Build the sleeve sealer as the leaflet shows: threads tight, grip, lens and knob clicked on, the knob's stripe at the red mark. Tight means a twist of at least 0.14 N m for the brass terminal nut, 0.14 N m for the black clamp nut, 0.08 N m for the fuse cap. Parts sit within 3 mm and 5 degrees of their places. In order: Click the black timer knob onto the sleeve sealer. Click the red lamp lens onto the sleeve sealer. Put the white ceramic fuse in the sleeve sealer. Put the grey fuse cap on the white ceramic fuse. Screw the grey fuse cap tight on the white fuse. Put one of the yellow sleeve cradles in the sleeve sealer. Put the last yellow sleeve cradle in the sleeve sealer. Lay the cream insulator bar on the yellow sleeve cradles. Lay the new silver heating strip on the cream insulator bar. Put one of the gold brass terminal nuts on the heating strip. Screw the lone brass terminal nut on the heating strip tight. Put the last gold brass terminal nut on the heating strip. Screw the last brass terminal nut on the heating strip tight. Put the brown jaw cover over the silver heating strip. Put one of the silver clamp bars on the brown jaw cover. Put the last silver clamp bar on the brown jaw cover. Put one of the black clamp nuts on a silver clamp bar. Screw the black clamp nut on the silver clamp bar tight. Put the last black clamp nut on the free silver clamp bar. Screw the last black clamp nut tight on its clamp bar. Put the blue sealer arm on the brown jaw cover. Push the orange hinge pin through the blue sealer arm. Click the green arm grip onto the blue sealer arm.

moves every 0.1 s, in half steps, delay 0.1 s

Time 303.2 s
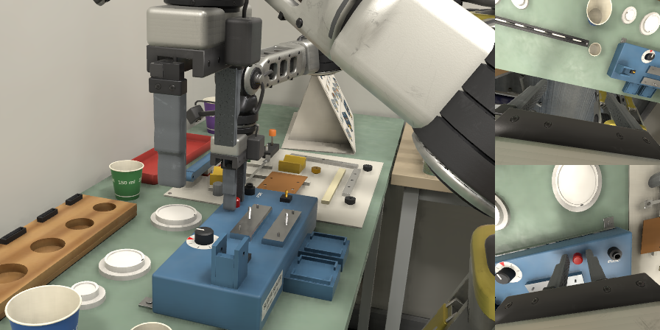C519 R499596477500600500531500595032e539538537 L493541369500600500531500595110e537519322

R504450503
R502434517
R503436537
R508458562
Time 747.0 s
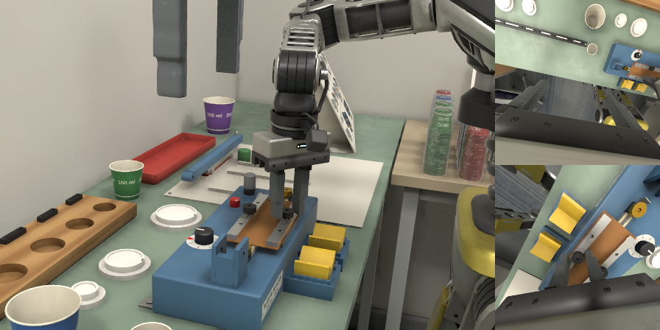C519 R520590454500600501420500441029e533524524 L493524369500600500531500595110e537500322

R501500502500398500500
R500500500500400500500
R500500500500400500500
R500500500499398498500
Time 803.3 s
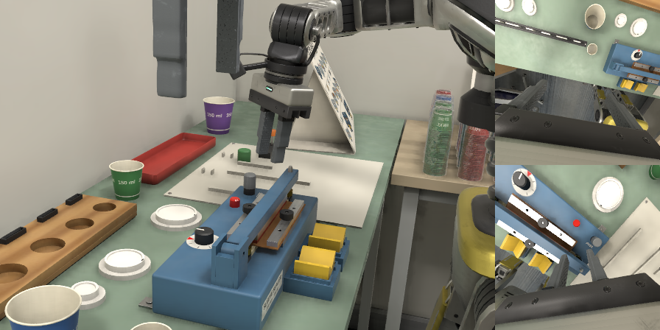C519 R513576483488599500449494586034e548520548 L493524369500600500531500595110e537501322

R500496547498536505500
R498496548498536505500
R500496547498536505500
R500496547497536506500
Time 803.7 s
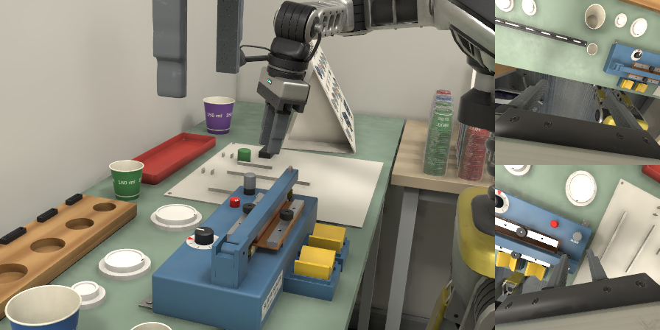C519 R513575493484599502474494596034e556520554 L493524369500600500531500595110e537501322

R500496547497536506500
R500496547498536505500
R501496549498534505500
R501496549498534505500
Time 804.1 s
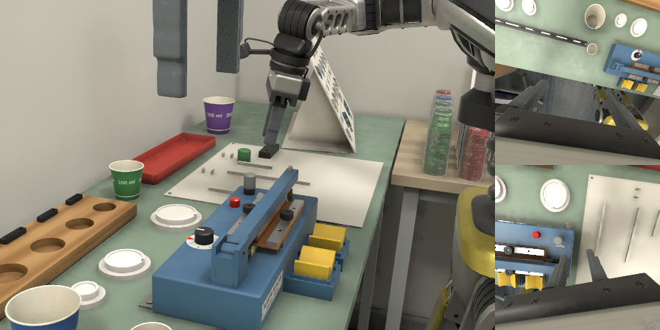C519 R513574503481598505500495600034e564520560 L493524369500600500531500595110e537501322

R503496548498536505500
R502496546498536505500
R502496546498536505500
R501496549498536505500e533490514
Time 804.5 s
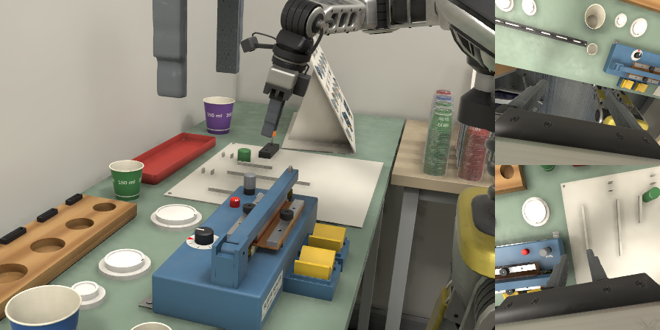C519 R514573514478597508526497596034e571519564 L493524369500600500531500595110e537501322

R502498551501534506500e532490513
R503500553506532506500e526494511
R501502554510532506500e517498507
R499502557514532506500
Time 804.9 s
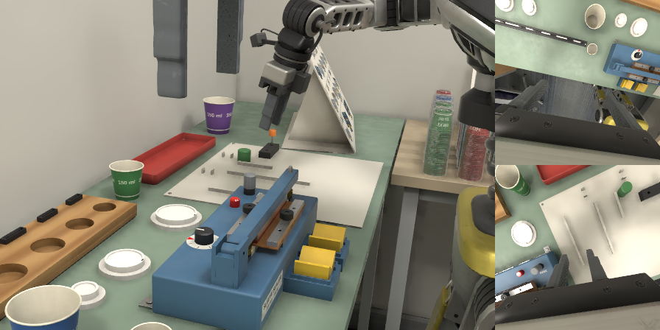C519 R514573525477596516550498587034e578518566 L493524369500600500531500595110e537501322

R500504559517532507500
R503508557517532507500
R502506555517532507500
R499504555519530506500
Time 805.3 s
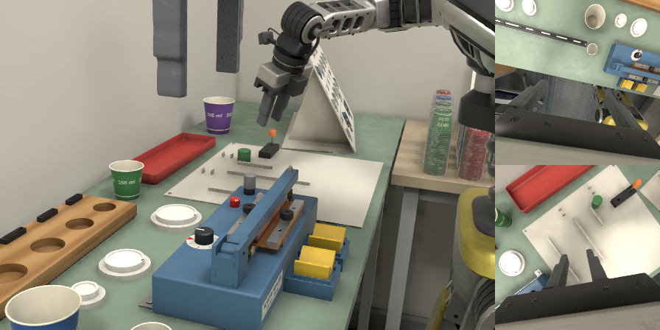C519 R514574538479591534571491570034e580518567 L493523369500600500531500595110e537501322

R499504555520530508500
R502504555518532509500
R504502554517532507500
R504502554517530507500
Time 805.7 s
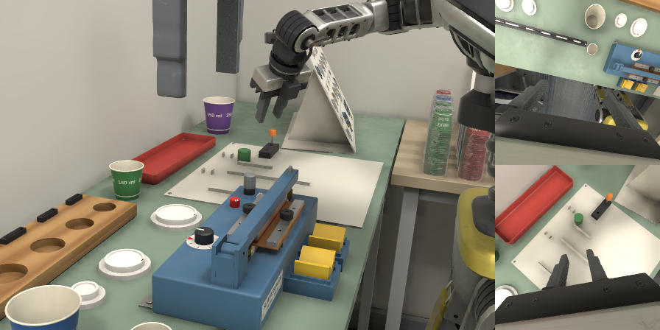C519 R515575549483586549584487552034e580519567 L493524369500600500531500595110e537501322

R504502554519530506500
R505502556519532506500
R504502554517532507500e491500496
R504504554517530507500e491500496
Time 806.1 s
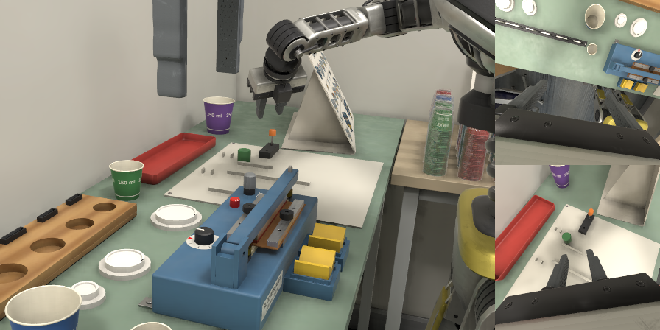C519 R515575561492578563594486530034e579521566 L493524369500600500531500595110e537501322

R506502554517530507500
R506502551517530507500
R505500552517530507500
R507502553517530507500e481496494
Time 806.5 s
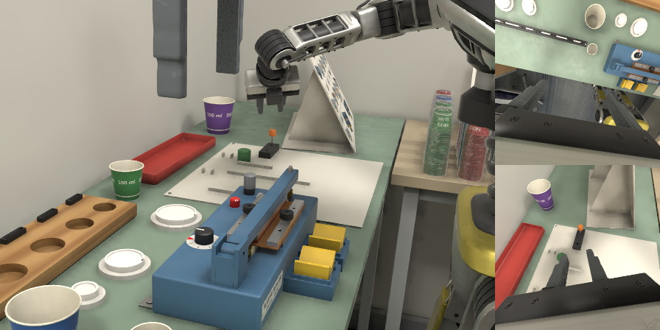C519 R517576572504569572599488506034e577521565 L493524369500600500531500595110e537500322

R507502553519532506500e477488494
R506500551519532506500e474488493
R505504547517530507500e472492490
R504506546517530507500e471494488
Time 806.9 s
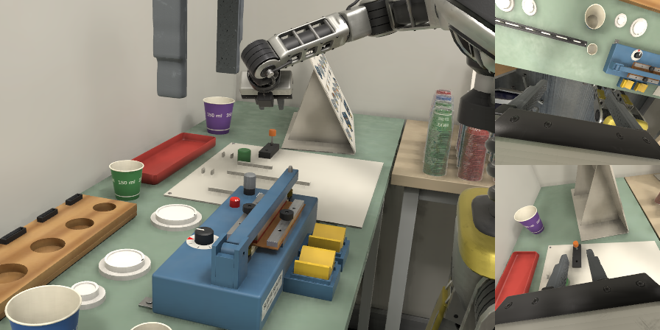C519 R518576583519559578598494482034e572520564 L493524369500600500531500595110e537501322

R506516551521524505500e467496486
R508532562527514499500e468506483
R509542563528506494500e469522480
R511546555527502490500e472536476
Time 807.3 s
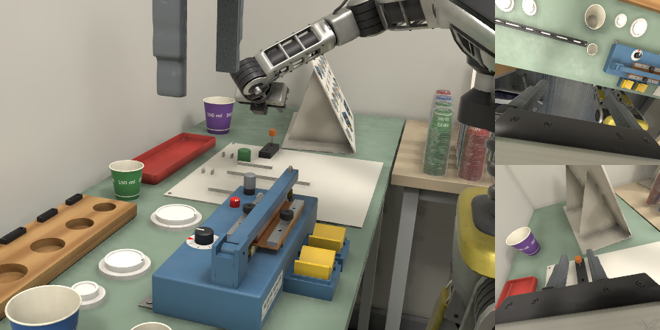C519 R520581595530546584594500466034e566520561 L493523369500600500531500595110e537500322

R509542543522500491500
R507532530517498493500
R503522519510498497500
R501510511
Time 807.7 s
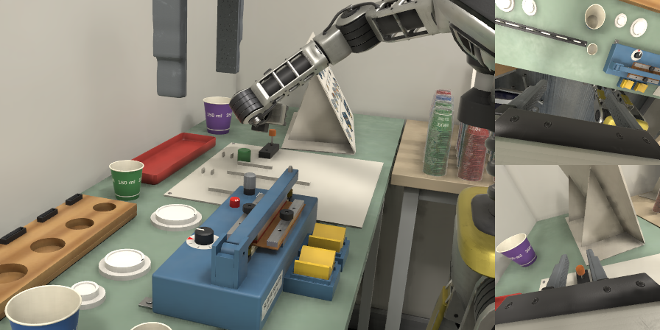C519 R521589604533531589594500466034e560528556 L493524369500600500531500595110e537500322

R500504504502500499500
hold
hold
hold
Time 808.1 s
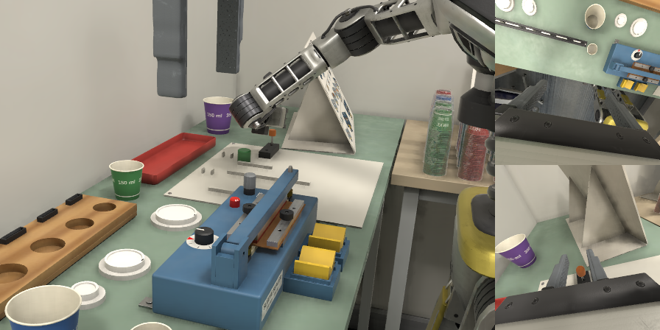C519 R521589604533530590594500466034e560529555 L493524369500600500531500595110e537500322

R500510500
R499520498
R498526496
R499524498
R500520500
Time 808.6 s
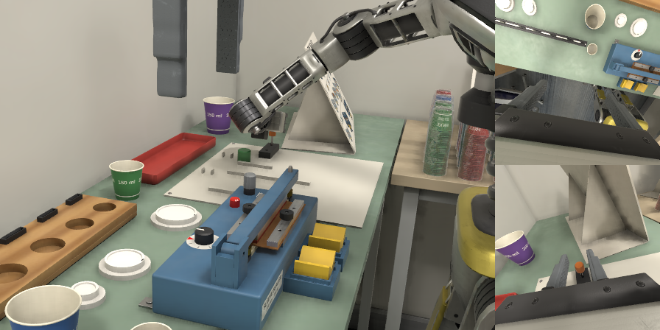C519 R521593604533530590594500466034e559531554 L493524369500600500531500595110e537500322

R499516498
R499510498
R500506500
hold
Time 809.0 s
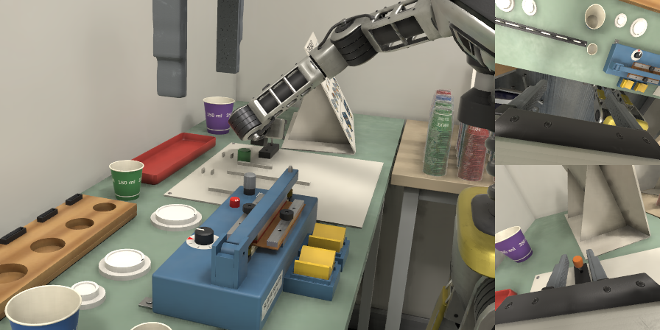C519 R521596604533530590594500466034e558533552 L493524369500600500531500595110e537500322

R500502500
hold
hold
hold
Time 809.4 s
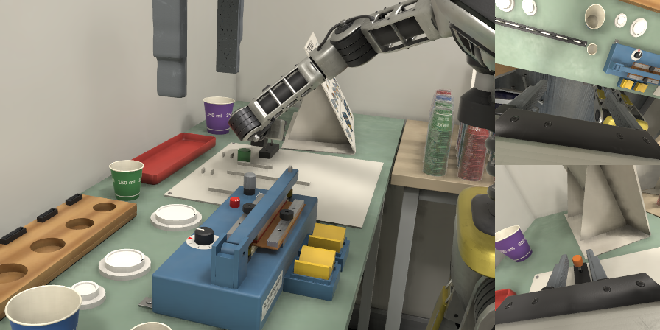C519 R521597604533530590594500466034e558534552 L493524369500600500531500595110e537500322

R500500500500500500466
hold
hold
hold
hold
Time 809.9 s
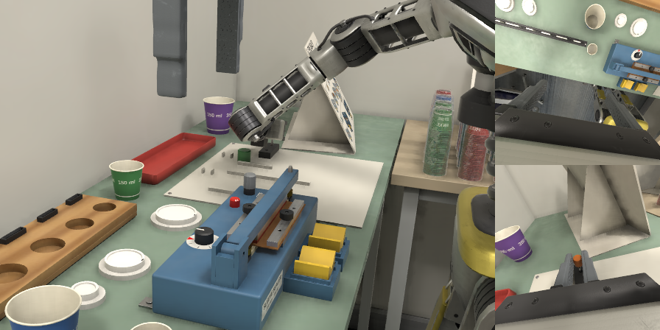C519 R521597604533530590594500466016e558534552 L493524369500600500531500595110e537500322

hold
R499492498
R499482498
R500470500
R500462500500498500500
R498450492495490498500
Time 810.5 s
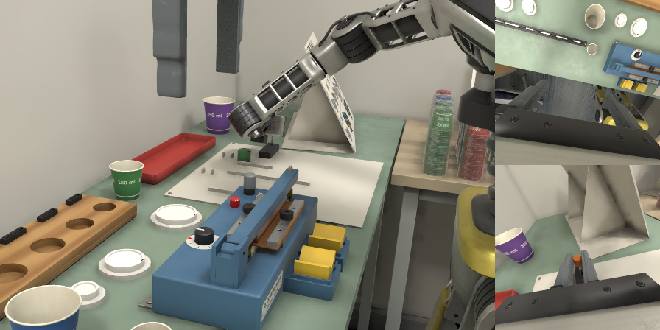C519 R521592604533530590594500466016e560530555 L493524369500600500531500595110e537500322

R499444480486482496500
R494456472479474495500
R491476466476466492500
R489488463473462492500
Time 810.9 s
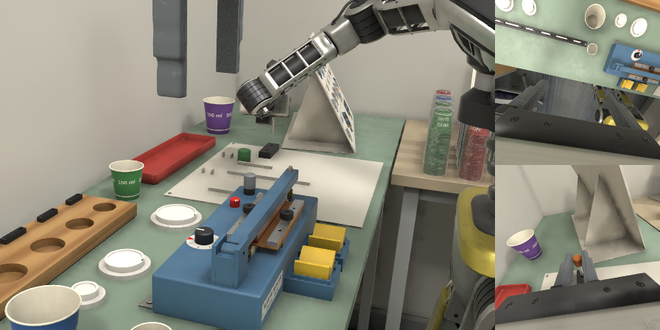C519 R520583599519539590598494482016e569520563 L493524369500600500531500595110e537500322

R490490460473462492500
R491490457473462492500
R491488457471462493500
R491488457471462493500
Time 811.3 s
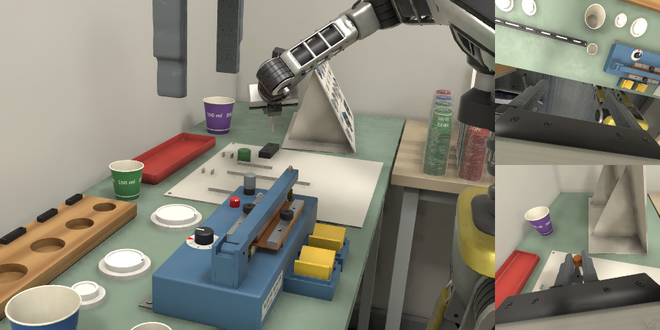C519 R518581591500554584599487508016e577515566 L493524369500600500531500595110e537500322

R493488456471462493500
R495488455473460492500
R495488455473460492500
R494488454471462493500
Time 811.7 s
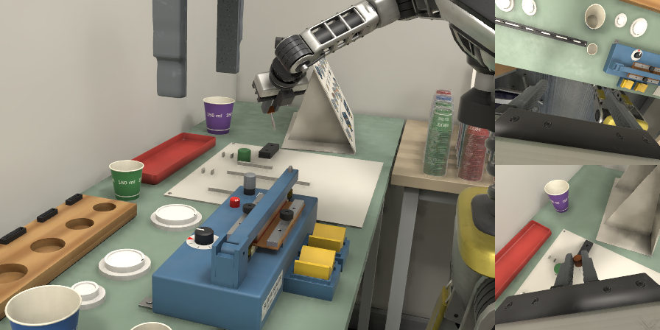C519 R517578582481571568591487539016e588511569 L493524369500600500531500595110e537500322

R492488455471462493500e537484505
R494488454471462493500
R495488453472462490500
R498488449475460491500
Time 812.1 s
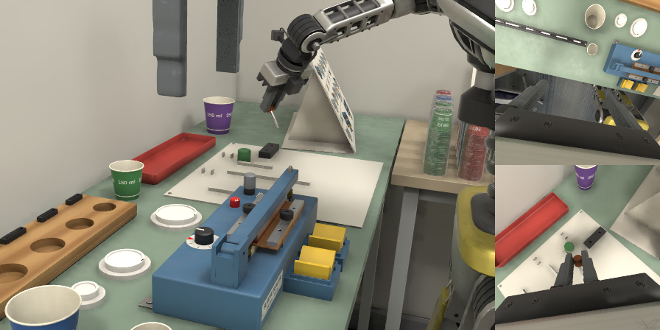C519 R515575572469584545576493565016e597508570 L493523369500600500531500595110e537500322

R499488446481458490500
R501492443492456489500
R500494441498454488500
R502494440502454487500
